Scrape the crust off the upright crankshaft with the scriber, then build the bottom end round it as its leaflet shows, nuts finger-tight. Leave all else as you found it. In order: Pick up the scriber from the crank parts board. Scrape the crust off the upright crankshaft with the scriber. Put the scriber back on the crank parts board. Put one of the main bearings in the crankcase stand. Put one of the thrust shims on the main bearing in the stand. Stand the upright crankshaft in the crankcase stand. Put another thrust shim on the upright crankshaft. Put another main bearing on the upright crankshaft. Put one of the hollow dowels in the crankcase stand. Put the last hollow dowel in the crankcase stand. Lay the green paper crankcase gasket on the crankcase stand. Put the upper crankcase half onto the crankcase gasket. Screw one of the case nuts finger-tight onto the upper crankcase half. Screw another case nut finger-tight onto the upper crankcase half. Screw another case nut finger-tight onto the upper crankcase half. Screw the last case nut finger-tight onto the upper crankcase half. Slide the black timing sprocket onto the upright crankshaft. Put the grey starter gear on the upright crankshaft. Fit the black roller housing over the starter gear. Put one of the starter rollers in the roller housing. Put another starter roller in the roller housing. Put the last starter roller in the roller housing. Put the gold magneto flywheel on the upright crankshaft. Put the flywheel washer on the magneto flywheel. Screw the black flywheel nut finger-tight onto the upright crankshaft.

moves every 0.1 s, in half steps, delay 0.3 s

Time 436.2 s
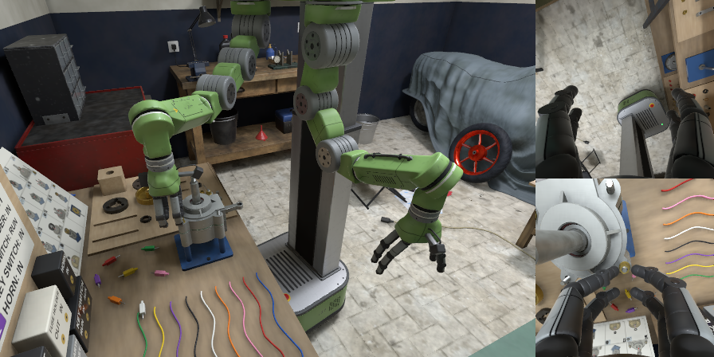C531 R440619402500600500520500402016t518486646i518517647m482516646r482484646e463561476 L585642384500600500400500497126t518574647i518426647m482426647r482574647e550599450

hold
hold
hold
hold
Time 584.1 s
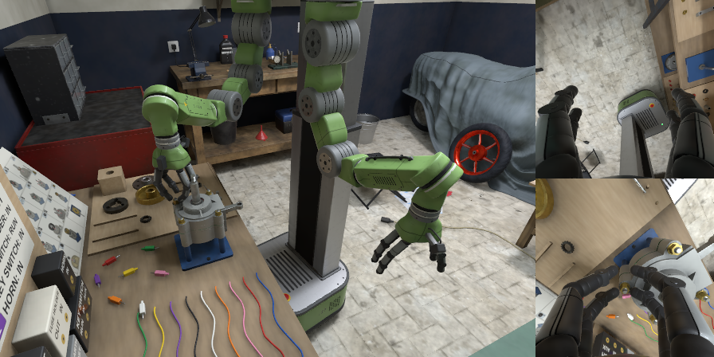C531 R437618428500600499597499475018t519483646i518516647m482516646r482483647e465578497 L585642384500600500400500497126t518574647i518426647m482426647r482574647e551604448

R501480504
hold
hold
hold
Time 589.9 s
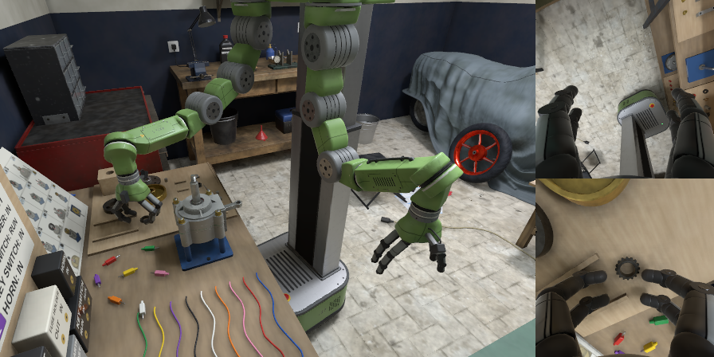C531 R398653441500600500599500488042t518471630i518529631m482529630r482471630e447582501 L585642384500600500400500497126t518574647i518426647m482426647r482574647e551607448

hold
hold
Rt500503500i500497500m500497500r500503500
Rt500506500i500495500m500495500r500505500
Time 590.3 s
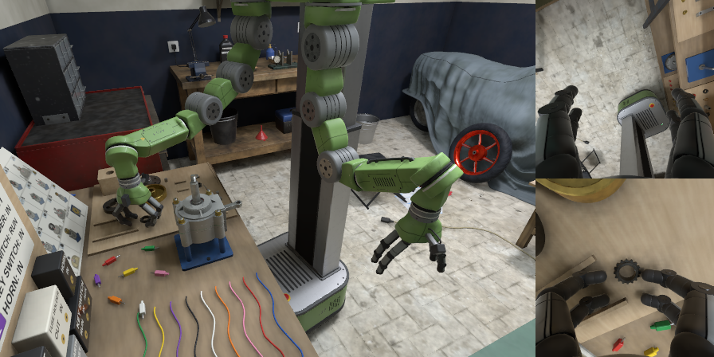C531 R398656441500600499599500488043t518471630i518529631m482529630r482471630e447582501 L585642384500600500400500497126t518574647i518426647m482426647r482574647e551607448

Ri500495500m500495500r500505500
Ri500495500m500495500r500505500
Ri500495500m500495500r500505500
Rt500502500i500495500m500495500r500505500
Rt500502500i500495500m500495500r500505500
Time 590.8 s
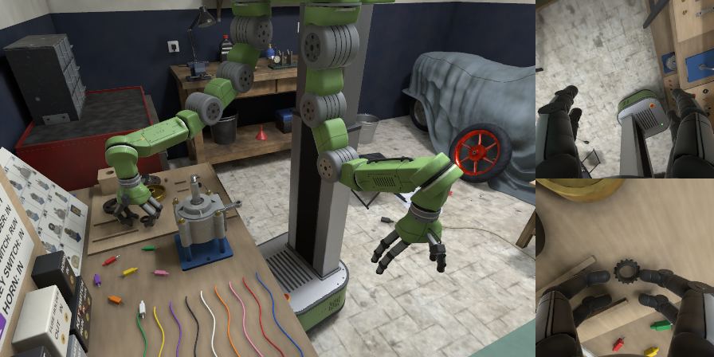C531 R398656441500600499599500488034t518476630i518525631m482525630r482475630e447582501 L585642384500600500400500497126t518574647i518426647m482426647r482574647e551607448

Rt500503500i500495500m500495500r500505500
Rt500499500i500499500m500495500r500505500
Rm500495500r500505500
Ri500500499m500495500r500505500
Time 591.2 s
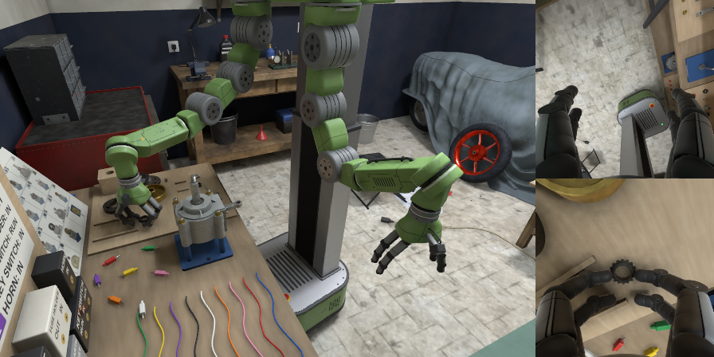C531 R398656441500600499599500488026t518478630i518520631m482519630r482481630e447582501 L585642384500600500400500497126t518574647i518426647m482426647r482574647e551607448

Rm500495500r500505500
Rm500495500r500505500
Rm500495500r500505500
Rm500495500r500505500
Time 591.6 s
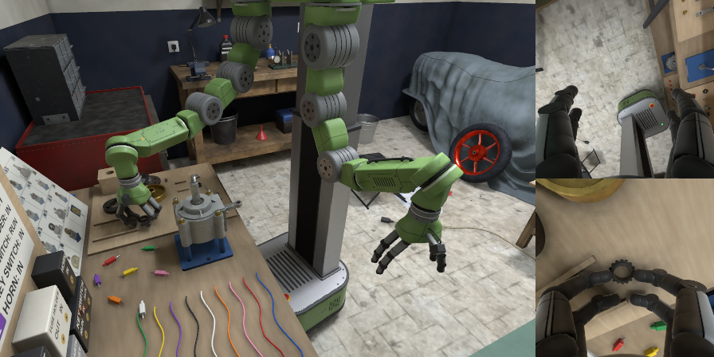C531 R398656441500600499599500488026t518477630i518519631m482514630r482487630e447582501 L585642384500600500400500497126t518574647i518426647m482426647r482574647e551607448

Rm500495500r500505500
Rt500507499i500494498m500495497r500505497
Rt500506500i500498500m500498499r500502499
Rt500508501i500496501m500498500r500502500
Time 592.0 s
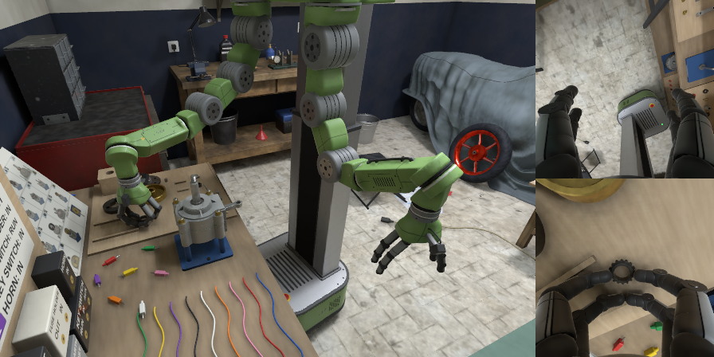C531 R398656441500600499599500488026t518477630i518519630m482508631r482492631e447582501 L585642384500600500400500497126t518574647i518426647m482426647r482574647e551607448

Rt500505498i500494497m500494497r500505497
Rt500508496i500487493m500489493r500511493
Rt500511493i500482489m500485489r500516489
Rr500515490
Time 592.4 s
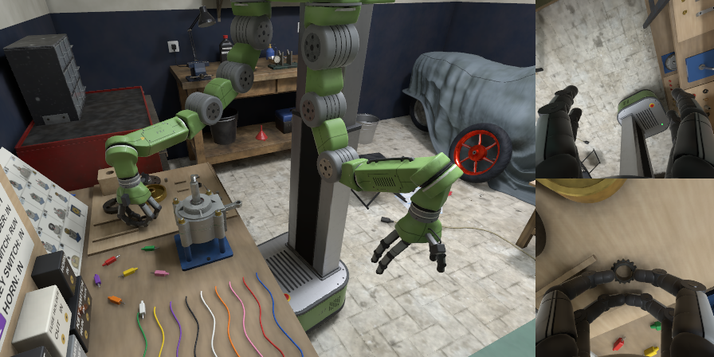C531 R398655441500600499599500488022t518481631i518519631m482507631r482493631e447582501 L585642384500600500400500497126t518574647i518426647m482426647r482574647e551607448

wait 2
R502492502
R501480504
R500466502
R500462502
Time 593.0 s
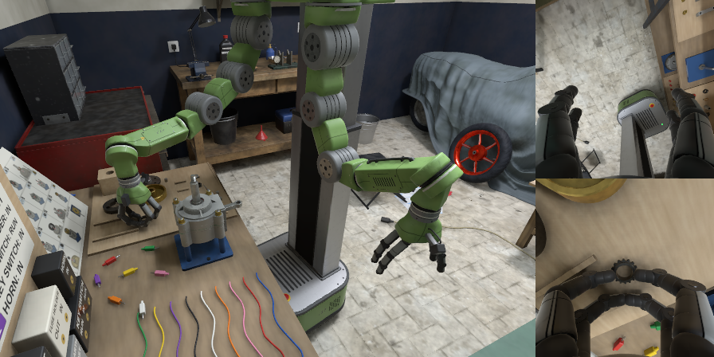C531 R398655441500600499599500488022t518481631i518519631m482506630r482494630e447582501 L585642384500600500400500497126t518574647i518426647m482426647r482574647e551607448

R500472502
hold
hold
hold
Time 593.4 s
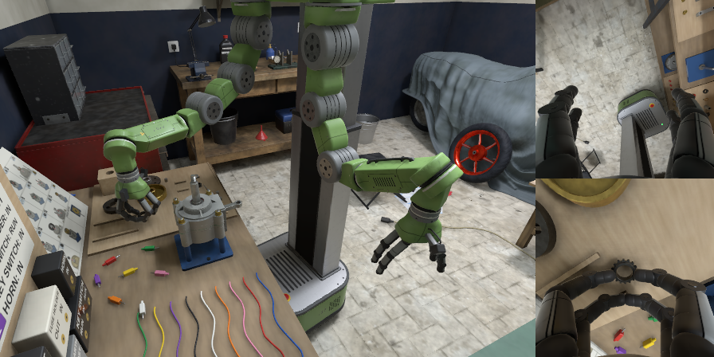C531 R398650441500600499599500488022t518481631i518519631m482506630r482494630e447582502 L585642384500600500400500497126t518574647i518426647m482426647r482574647e551607448

R511478498
R523454494
R539434487
R548424480
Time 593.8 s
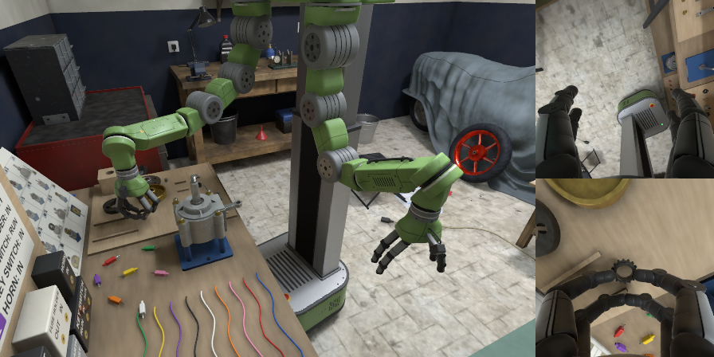C531 R398649441500600499599500488022t518481631i518519631m482506630r482494630e447581502 L585642384500600500400500497126t518574647i518426647m482426647r482574647e551607448

R554416473
R558414470
R562416471
R563418469502500498500
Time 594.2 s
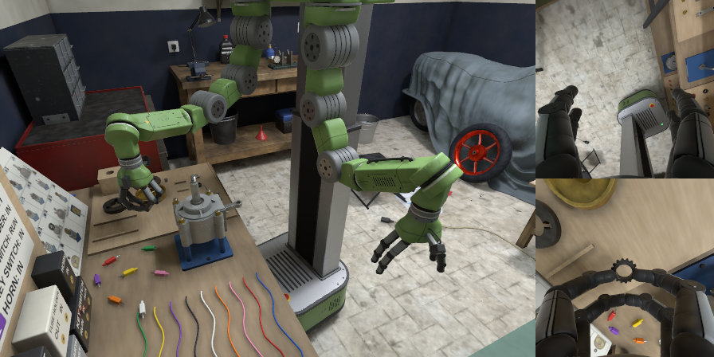C531 R405637438500600499599500488022t518481631i518519631m482506630r482494630e451580501 L585642384500600500400500497126t518574647i518426647m482426647r482574647e551607448

R565420467
R565420467
R567422466
R570424464e525444472
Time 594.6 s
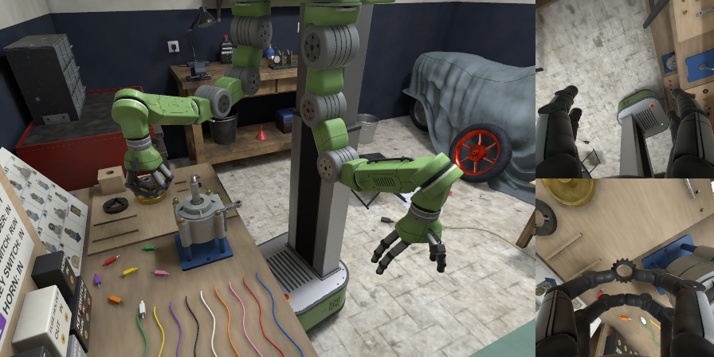C531 R417620432500600499599500488022t518481632i518518631m482506630r482494630e456574498 L585642384500600500400500497126t518574647i518426647m482426647r482574647e551607448

R572428464e529432475 Le500500500
R574432465e531426475 Le500502498
R576444465e531444475
R569460466e529464473
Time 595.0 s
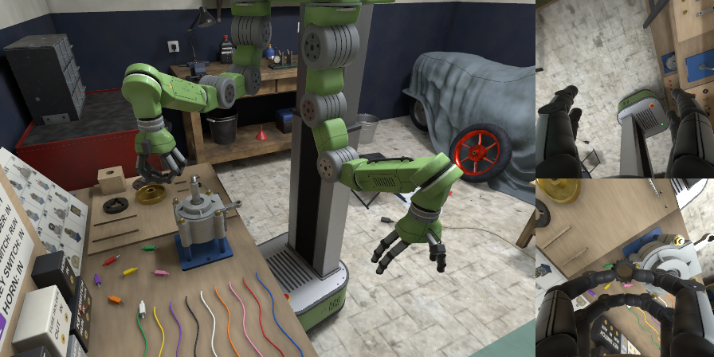C531 R431604424500600499599500488022t518481632i518518631m482506630r482494630e461564492 L585642384500600500400500497126t518574647i518426647m482426647r482574647e551607448

R551488477e522490480
R531510487e514508488
R515514497e507512495
Re502506498
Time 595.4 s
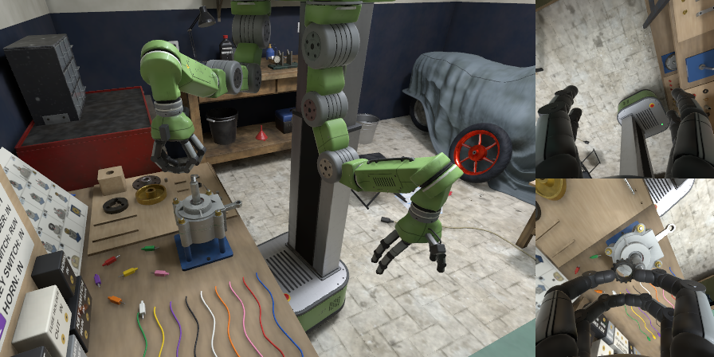C531 R446593416500600500599500488022t518481632i518518631m482506630r482494630e468553487 L585642384500600500400500497126t518574647i518426647m482426647r482574647e551607448

hold
hold
hold
R504508501
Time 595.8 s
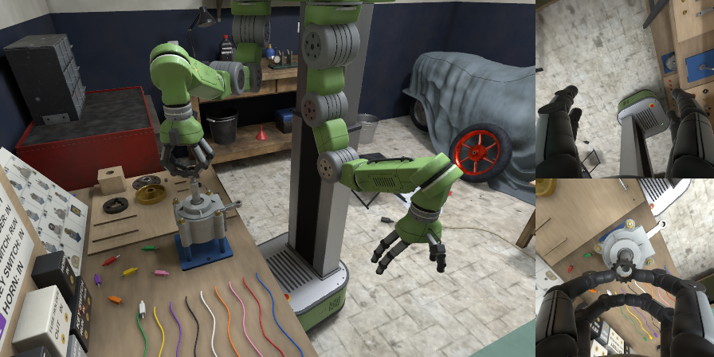C531 R451594414500600500599500488022t518481632i518518631m482506630r482494630e470554486 L585642384500600500400500497126t518574647i518426647m482426647r482574647e551607448

R506518499
R506528499
R504534501
R502540502t500512492i500483491
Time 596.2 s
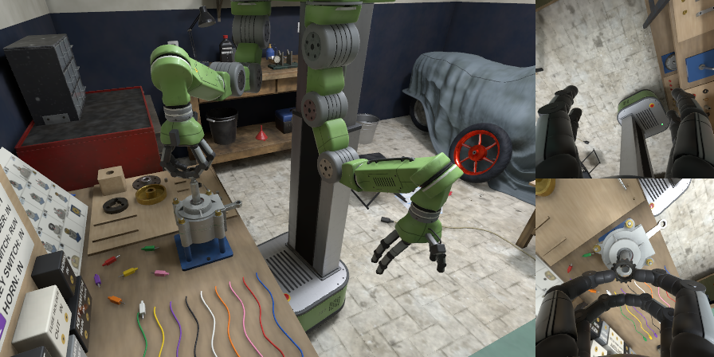C531 R451596414500600500599500488022t518481632i518518631m482506630r482494630e470555486 L585642384500600500400500497126t518574647i518426647m482426647r482574647e551607448

R501542504
R501544504
R502542502
R502542502
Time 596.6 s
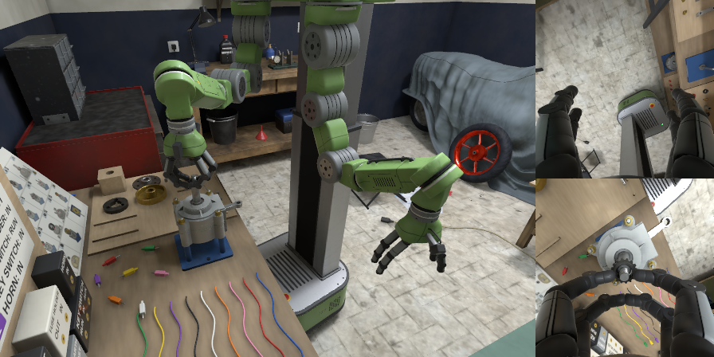C531 R451603413500600500599500488022t518481631i518518631m482506630r482494630e470559486 L585642384500600500400500497126t518574647i518426647m482426647r482574647e551607448

R504538503
R504530503
R504520503
R502510502
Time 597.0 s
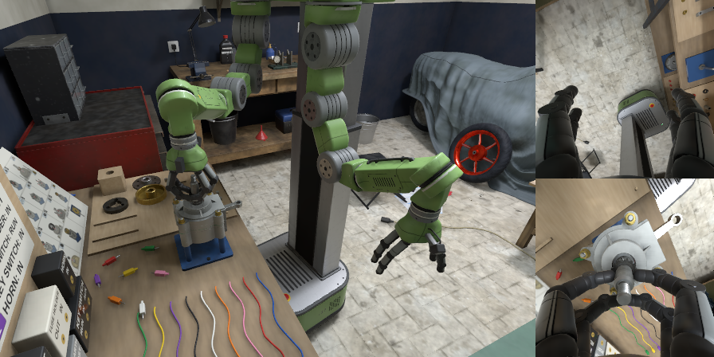C531 R451613413500600500599500488022t518481631i518519631m482506630r482494630e470565486 L585642384500600500400500497126t518574647i518426647m482426647r482574647e551607448

hold
hold
hold
R503484505
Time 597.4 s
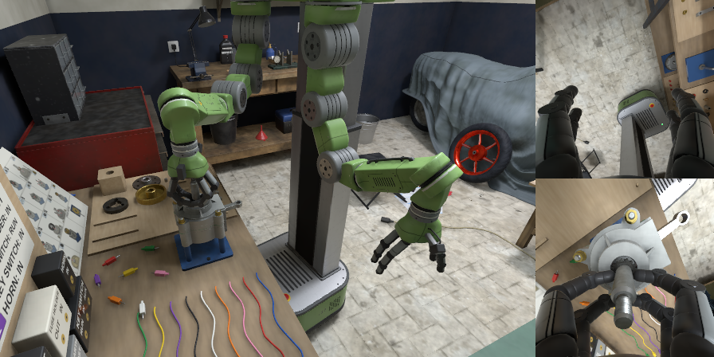C531 R451616413500600500599500488022t518481631i518519631m482506630r482494630e470568487 L585642384500600500400500497126t518574647i518426647m482426647r482574647e551607448

R503466505
R502452502
R502448502
R502446502
R502448502
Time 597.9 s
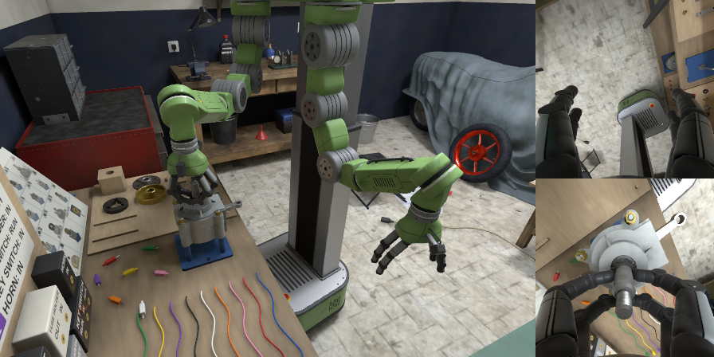C531 R451613413500600500599500488022t518481631i518518631m482506630r482494630e470567487 L585642384500600500400500497126t518574647i518426647m482426647r482574647e551607447

R501450504
R501452504
R502460502
R499470504
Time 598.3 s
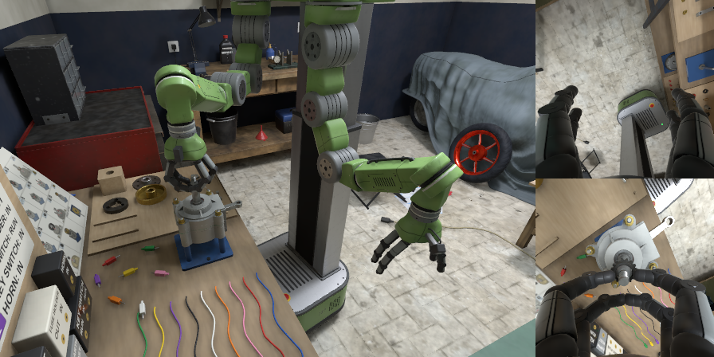C531 R451603413500600499599500488022t518481631i518518631m482506630r482494630e470561486 L585642384500600500400500497126t518574647i518426647m482426647r482574647e551607448

R499482504
hold
hold
hold
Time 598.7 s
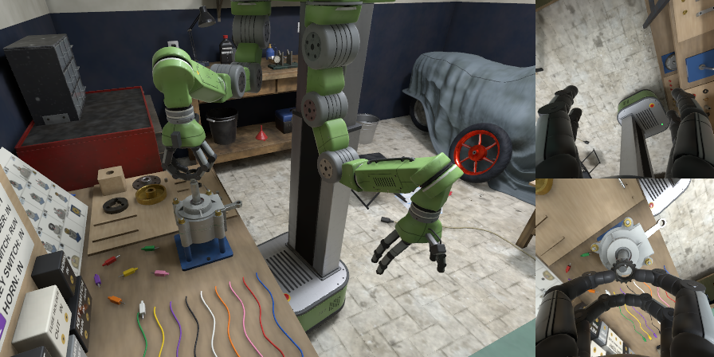C531 R452595413500600499599500488022t518481631i518519631m482506630r482494630e470555485 L585642384500600500400500497126t518574647i518426647m482426647r482574647e551607448

R501508504
R501518504
R501530504
R500536502
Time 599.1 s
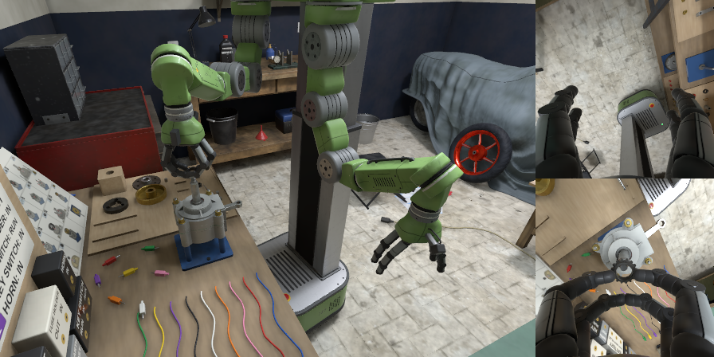C531 R451595413500600499599500488022t518481631i518519631m482506630r482494630e470555485 L585642384500600500400500497126t518574647i518426647m482426647r482574647e551607448

R501542504
R499542504
R502542502
R502540502e501522504
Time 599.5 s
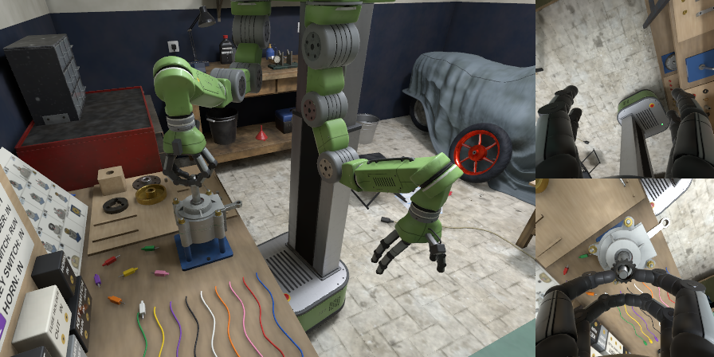C531 R451601413500600500599500488022t518481631i518519631m482506630r482494630e470559486 L585642384500600500400500497126t518574647i518426647m482426647r482574647e551607448

R501540504e501520504
R501538504e501520504
R502530502
R502520502
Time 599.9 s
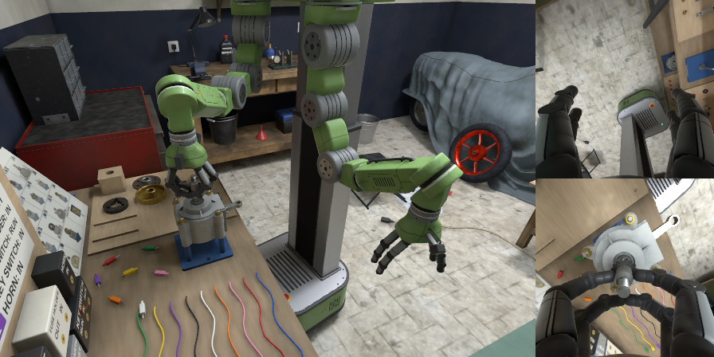C531 R451610413500600500599500488022t518481631i518519631m482506630r482494630e470564486 L585642384500600500400500497126t518574647i518426647m482426647r482574647e551607448

hold
R501502504t500511494i499483490
Ri499483490
Ri499483490
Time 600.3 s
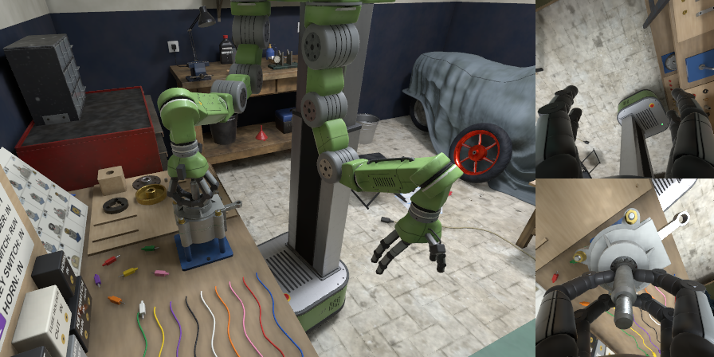C531 R451616413500600500599500488022t518481631i518519631m482506630r482494630e470568487 L585642384500600500400500497126t518574647i518426647m482426647r482574647e551607448

R502498502i499483490
R502484502i499483490
R502466502i499483490
R502452502i498483490
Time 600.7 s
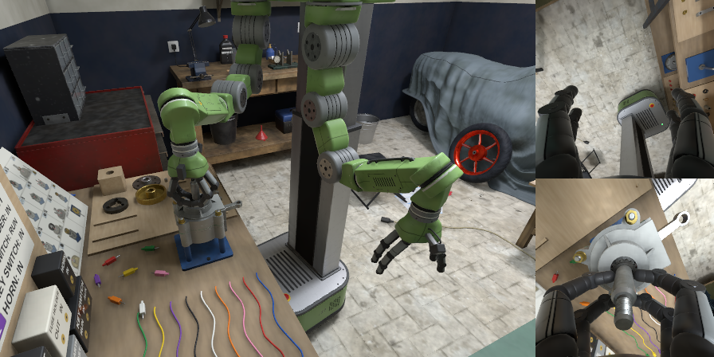C531 R451616413500600500599500488022t518481631i518519631m482506630r482494630e470568487 L585642384500600500400500497126t518574647i518426647m482426647r482574647e551607448

R501450504i498483490
R501448504i498483490
R501450504i498483490
R502450502i498483490
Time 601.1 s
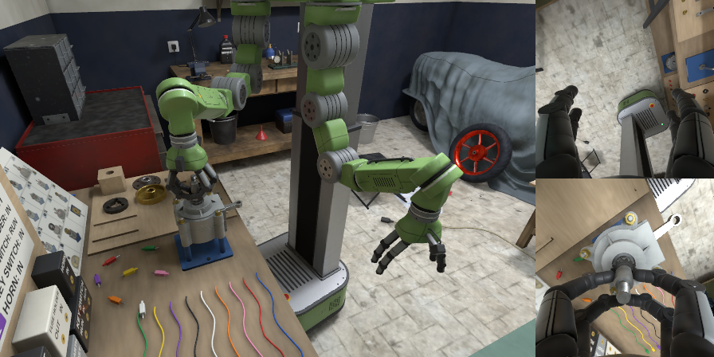C531 R451610413500600499599500488022t518481631i518518631m482506630r482494630e470565487 L585642384500600500400500497126t518574647i518426647m482426647r482574647e551607447

R502454502i498483490
R502458502i498483490
R499470504i498483490
R499482504i498483490
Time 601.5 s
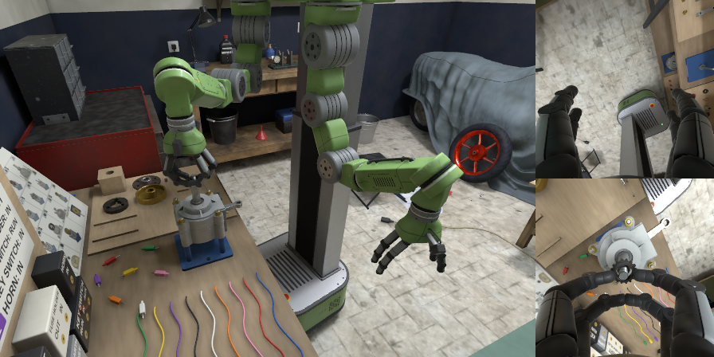C531 R452600413500600499599500488022t518481631i518518631m482506630r482494630e470559486 L585642384500600500400500497126t518574647i518426647m482426647r482574647e551607448

Ri498483490
Ri498483490
Ri498483490
R501500504i498483490
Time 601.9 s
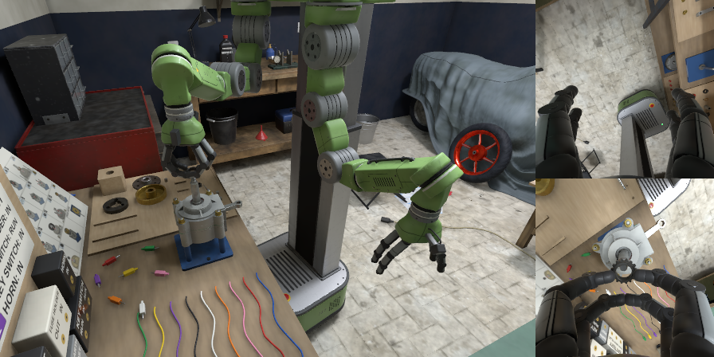C531 R451594413500600499599500488022t518481631i518518631m482506630r482494630e470555485 L585642384500600500400500497126t518574647i518426647m482426647r482574647e551607448

R501508504i498483490
R501518504i498483490
R501530504i498483490
R502536502i498483490
R502540502i498483490
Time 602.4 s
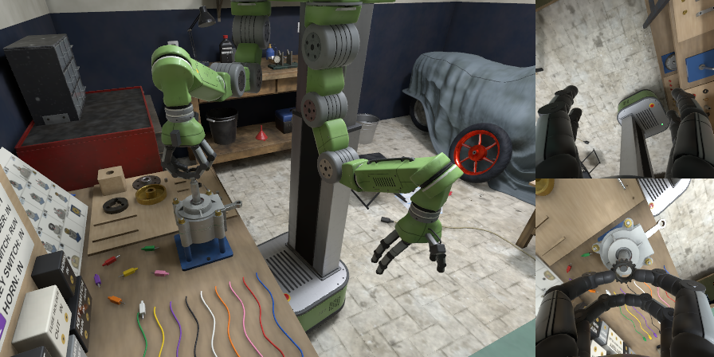C531 R451596413500600500599500488022t518481631i518518631m482506630r482494630e470555485 L585642384500600500400500497126t518574647i518426647m482426647r482574647e551607448

R501542504i498483490
R501544504i497483490
R501542504i497483490
R501540504t501512493i497483490
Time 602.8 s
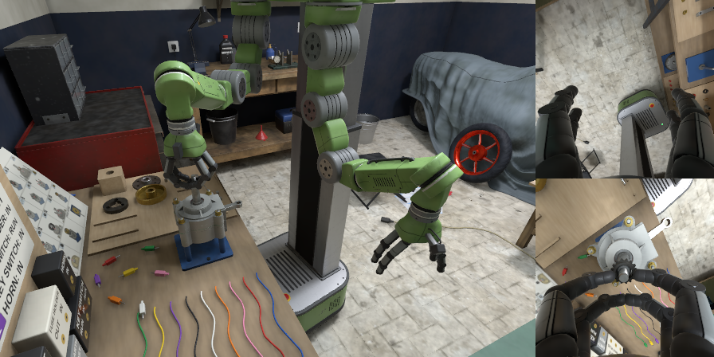C531 R452604413500600500599500488022t518481631i518518631m482506630r482494630e470560486 L585642384500600500400500497126t518574647i518426647m482426647r482574647e551607448

R502536502i497483490
R503530505i497483490
R503520505i497483490
R503510505i497483490
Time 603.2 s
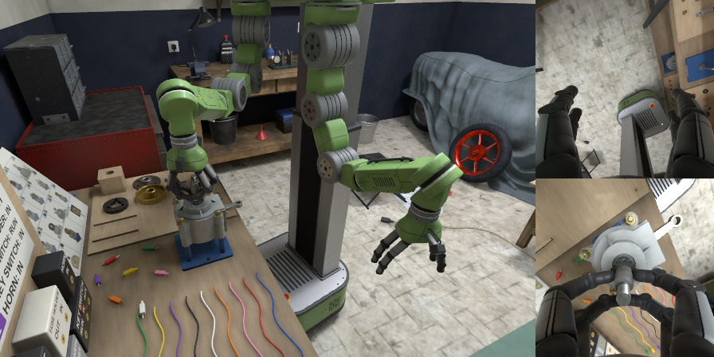C531 R451613413500600500599500488022t518481631i518518631m482506630r482494630e470566487 L585642384500600500400500497126t518574647i518426647m482426647r482574647e551607448

Ri497483490
R503502505t500512494i497483491
Ri497483491
R503500505i497483490
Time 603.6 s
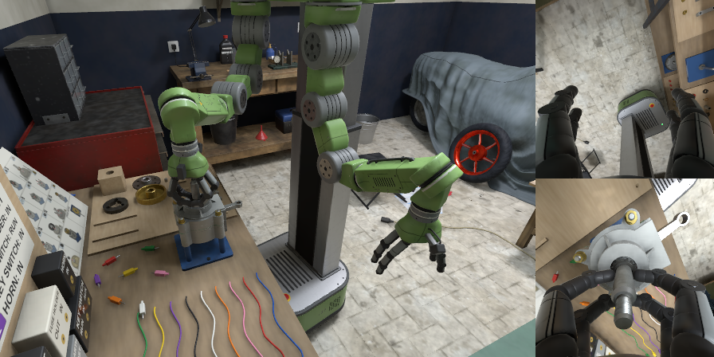C531 R451616413500600499599500488022t519481631i518518631m482506630r482494630e470569487 L585642384500600500400500497126t518574647i518426647m482426647r482574647e551607448

R503486505i497483490
R503468505i497483490
R502452502i497484491
R501448504t500514493i500483491m500485491r500515491
R501448504
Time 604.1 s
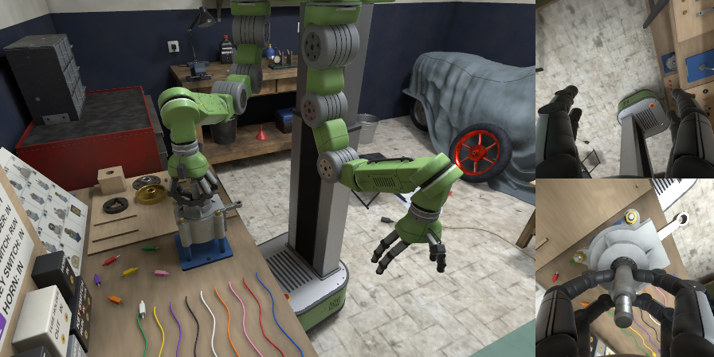C531 R451616413500600500599500488022t519481631i518518631m482505630r482496629e470569487 L585642384500600500400500497126t518574647i518426647m482426647r482574647e551607448

R501450504
R502452502
R502452502
R501458504
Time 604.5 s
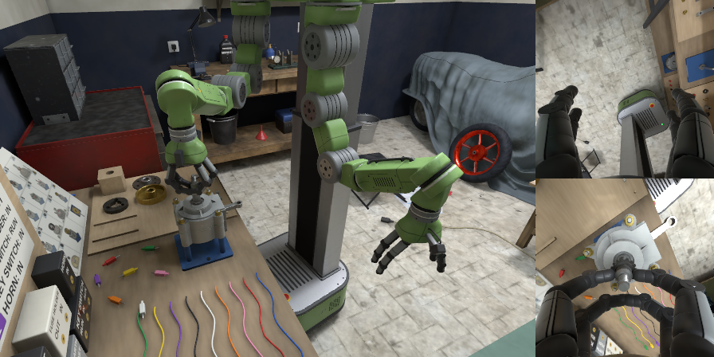C531 R451606413500600499599500488021t519481632i518518631m482504630r482495630e470563486 L585642384500600500400500497126t518574647i518426647m482426647r482574647e551607448

R501468504
R499484504
R500492502
hold
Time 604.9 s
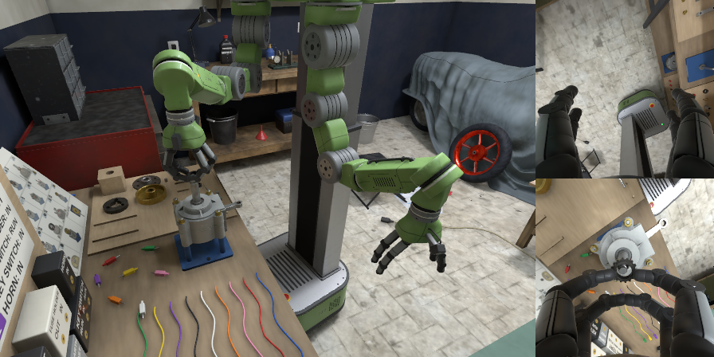C531 R452596413500600499599500488021t519481632i518518631m482505630r482495631e470557486 L585642384500600500400500497126t518574647i518426647m482426647r482574647e551607448

hold
R500508502
R500518500
R500528500
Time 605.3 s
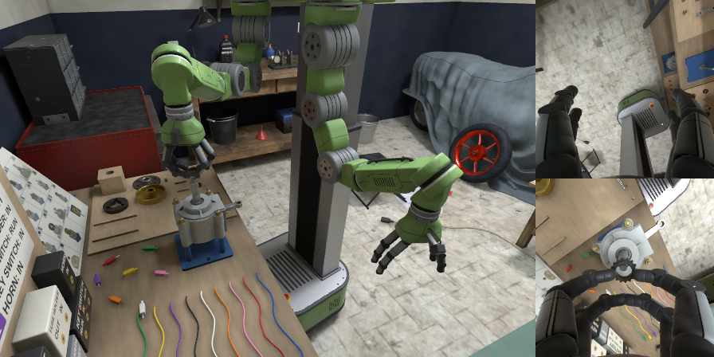C531 R452595413500600500599500488021t519481632i518518631m482505630r482495631e470555485 L585642384500600500400500497126t518574647i518426647m482426647r482574647e551607448

R500534502
R499540504e501524504
R501542504e501524504
R501544504e501526504
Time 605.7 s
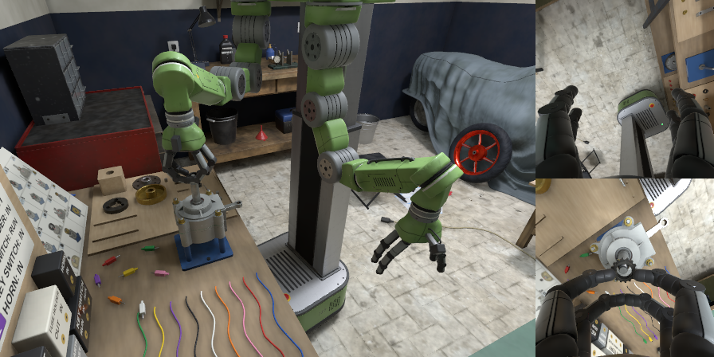C531 R451599413500600500599500488021t519481632i518518631m482505630r482495631e470557485 L585642384500600500400500497126t518574647i518426647m482426647r482574647e551607448

R502542502
R502538502
R502536502
R502528502
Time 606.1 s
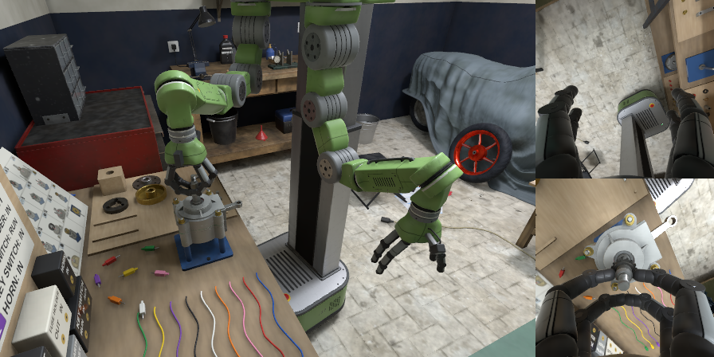C531 R451608413500600500599500488021t519481632i518518631m482505630r482495631e470563486 L585642384500600500400500497126t518574647i518426647m482426647r482574647e551607448

R502520502
R502510502
hold
hold
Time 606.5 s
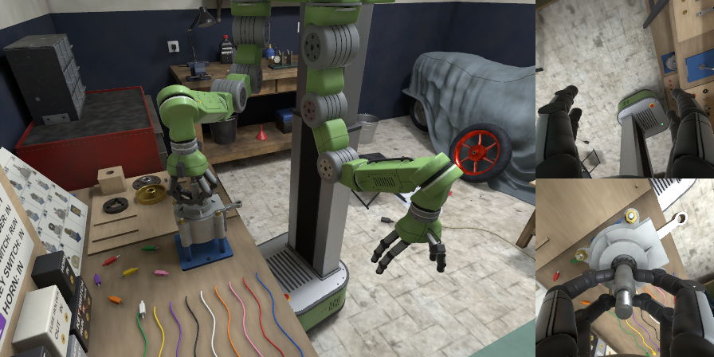C531 R451615413500600500599500488021t519481633i518518631m482505630r482495631e470567487 L585642384500600500400500497126t518574647i518426647m482426647r482574647e551607447

R502480502
R502458502
R502442502
R501438504
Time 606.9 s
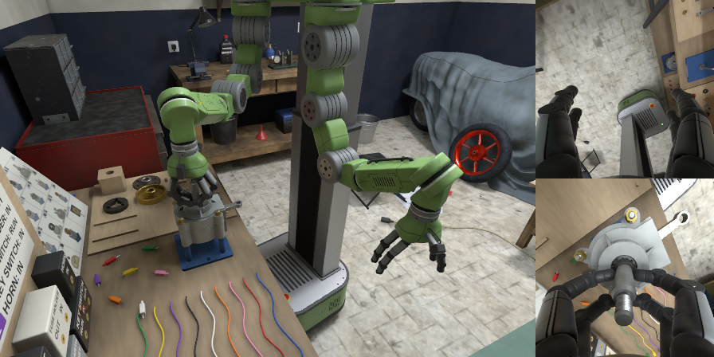C531 R451616413500600500599500488021t519481632i518518631m482505630r482495631e470568487 L585642384500600500400500497126t518574647i518426647m482426647r482574647e551607447

R501436504
R502438502t499514491i501482491
R502448502
R501460504
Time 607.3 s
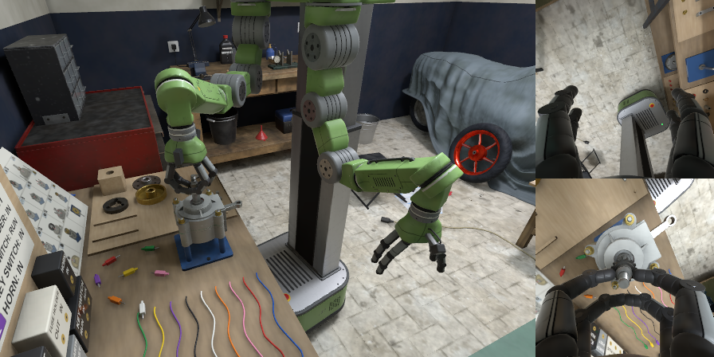C531 R451605413500600499599500488021t519481633i518518631m482505630r482495631e470563486 L585642384500600500400500497126t518574647i518426647m482426647r482574647e551607447

R499476504
hold
Ri501481489
R501498504
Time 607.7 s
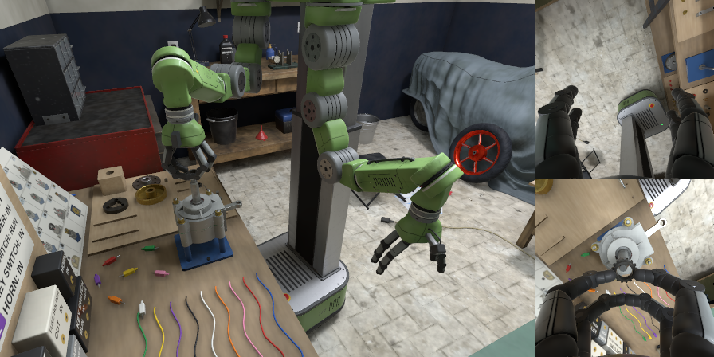C531 R452595413500600499599500488021t518482632i518519632m482505630r482495631e470556485 L585642384500600500400500497126t518574647i518426647m482426647r482574647e551607447

hold
R501500504
R501508504
R501518504
